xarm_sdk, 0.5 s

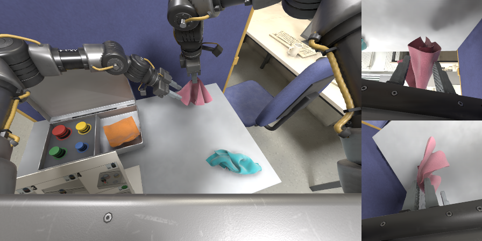R 583 -58 221, 14 -15 -98, -99 -2 -14, 12. L 575 9 151, 11 -73 -68, 99 3 13, 45. Base. Head 0 56. Camera 121 0 597, 56 0 -83, 0 -100 0
right.set_servo_cartesian([583.0, -58.0, 221.4, -172.0, -9.0, -90.1])
right.set_gripper_position(90)
left.set_servo_cartesian([574.9, 9.3, 150.5, 168.8, 46.3, 83.3])
left.set_gripper_position(347)
base.move(0.0, 0.0, 0.0)
head.move(-0.1, 56.2)

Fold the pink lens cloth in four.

right.set_servo_cartesian([580.7, -63.7, 223.1, -173.2, -6.6, -102.1])
right.set_gripper_position(50)
left.set_servo_cartesian([554.1, 26.9, 167.2, 171.4, 46.0, 92.0])
left.set_gripper_position(385)
